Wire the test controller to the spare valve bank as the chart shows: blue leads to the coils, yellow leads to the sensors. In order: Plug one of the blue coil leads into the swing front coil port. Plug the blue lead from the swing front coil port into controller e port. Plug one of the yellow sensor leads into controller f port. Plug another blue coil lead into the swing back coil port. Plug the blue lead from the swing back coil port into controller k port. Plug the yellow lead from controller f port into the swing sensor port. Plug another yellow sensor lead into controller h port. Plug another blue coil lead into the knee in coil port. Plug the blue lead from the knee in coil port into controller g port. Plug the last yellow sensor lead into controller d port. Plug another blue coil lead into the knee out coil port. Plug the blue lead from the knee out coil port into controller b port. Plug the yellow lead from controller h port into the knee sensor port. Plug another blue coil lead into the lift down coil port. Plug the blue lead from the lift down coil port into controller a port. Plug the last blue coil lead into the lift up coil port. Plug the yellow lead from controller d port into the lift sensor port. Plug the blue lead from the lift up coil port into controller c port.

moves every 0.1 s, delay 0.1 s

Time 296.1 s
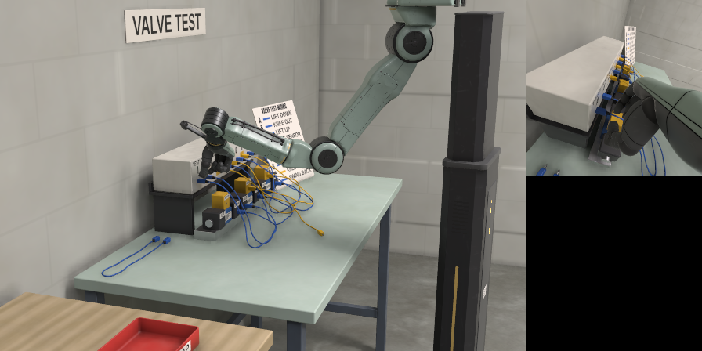C514 R452640792468593518542497591008t522537629i524576631m508552589r486548580e542616758

R506500521501504500500 B501500517
R506500520501504500500 B501500516
R505500518500503500500 B501500515
R505500518500503500500 B501500514
R505499517500503500500 B501500513
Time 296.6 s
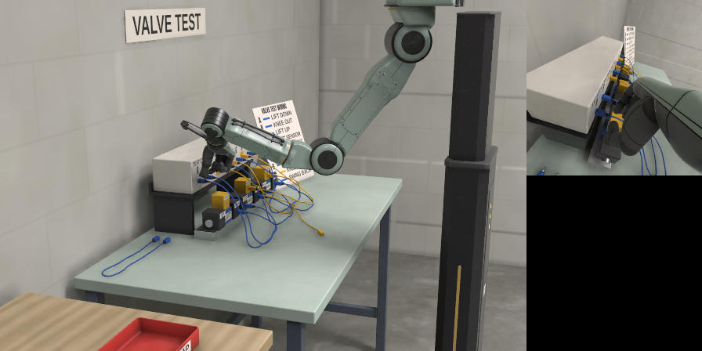C514 R452640793468593519543496590008t522537629i524576631m508552589r486548580e542616758

R505500516500503500500 B501500512
R504500515500503500500 B500500511
R504500514501503500500 B500500510
R504499513501502500500 B501500509
R504500511500502500500 B501500508
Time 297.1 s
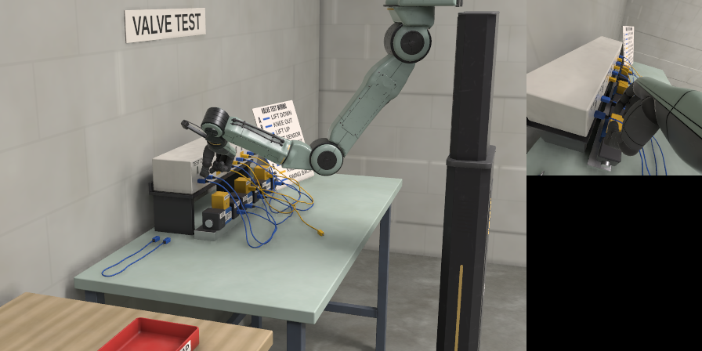C514 R452640794469593519544496590008t522537629i524576631m508552589r486548580e542617758

R503501510500502500500 B500500507
R502500510500502500500 B500500506
R502499508 B500500505
R502500506500501500500 B500500504
R502500506 B501500503
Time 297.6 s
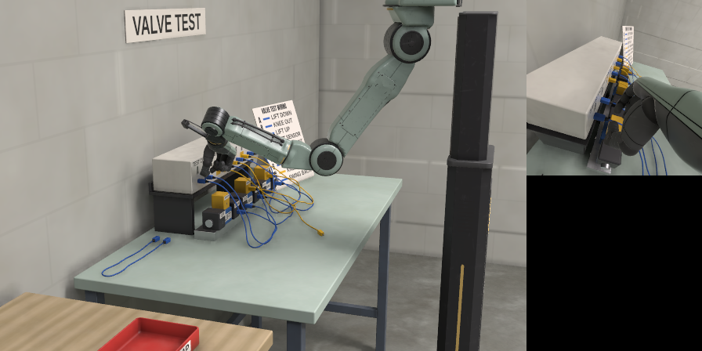C514 R453640796469593519544496590008t522537629i524576631m508552589r486548580e542617758

R502500505500501500500
R501500504
R501500503
R501500502500501500500
hold
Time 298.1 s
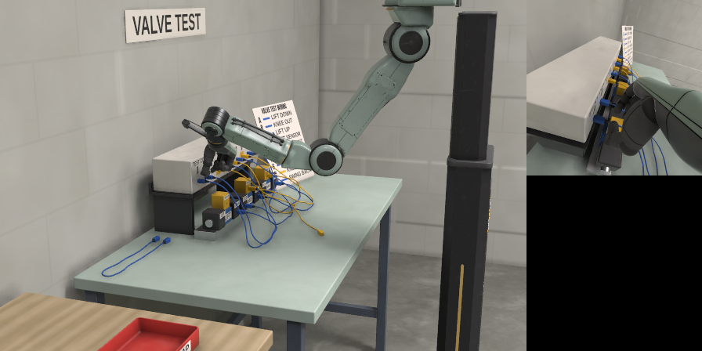C514 R453640797469593519545496589008t522537629i524576631m508552589r486548580e542617759

hold
R500499499t501499500i500501500
R503496495500497500500t501498500i500502500
R506493490500494500500
R503500480500486501500
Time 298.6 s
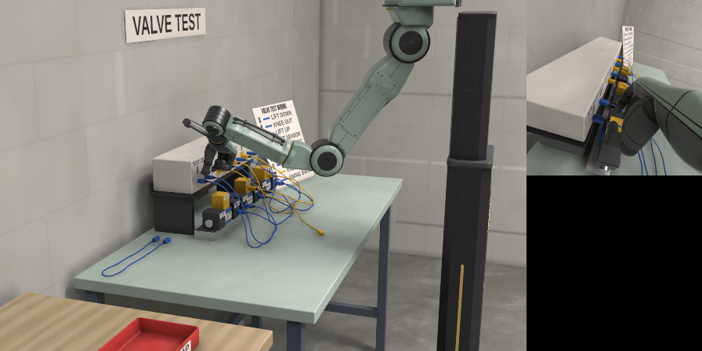C514 R454639796468593519543497590010t523536629i524577631m508552589r486548580e543618758

R497509472500479501500
R491519467499474500500
R487525467499472500500
R484528468499472500500
R481529469499472499500
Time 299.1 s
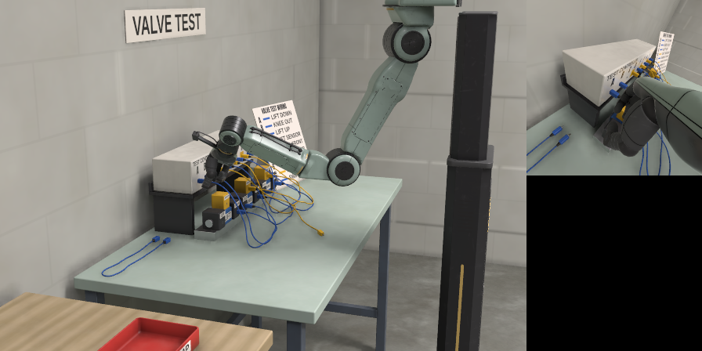C514 R450647779464593503500497600011t523535629i524578631m508552589r486548580e554624755

R478531471500473497500
R475532474501473496500
R470530480502473494500
R467529487504474491500
R466524498506475490500
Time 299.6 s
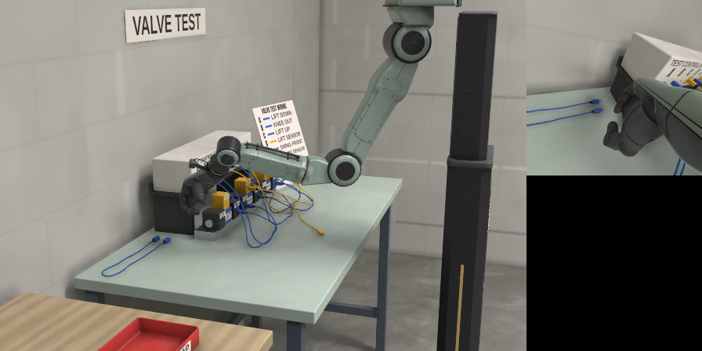C514 R436664765477597489450498587011t523535629i524578631m508552589r486548580e554624755

R468518509508475490500
R472512518508474492500
R478507524507474494500
R484508522506477496500
R488511516504482497500
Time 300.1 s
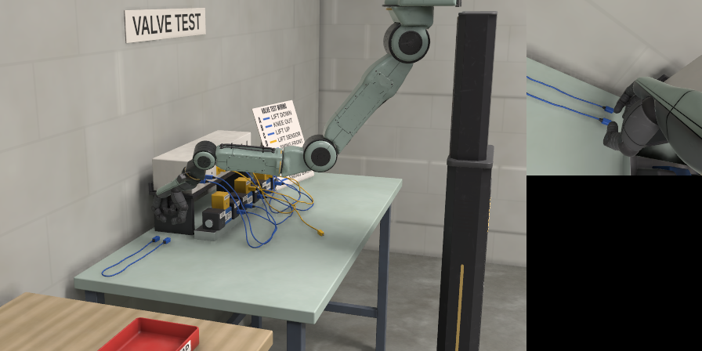C514 R422673772498600497415500552011t523535629i524578631m508552589r486548580e538615760

R491514507502489499500
R494512500501496500500
R498508498
hold
hold
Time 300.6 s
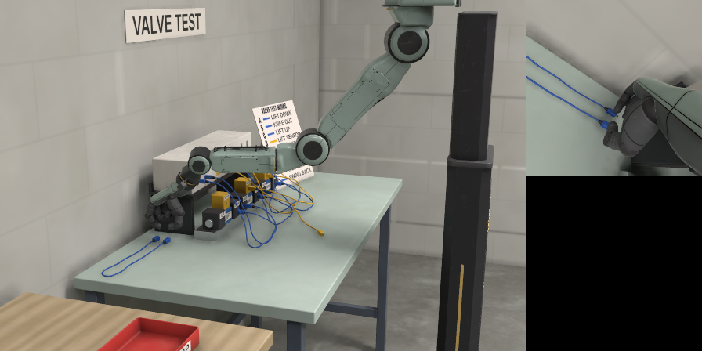C514 R418679774501600500408500540011t523535629i524578631m508552589r486548580e533610763

hold
hold
hold
R501493513
R501486524
R501490519
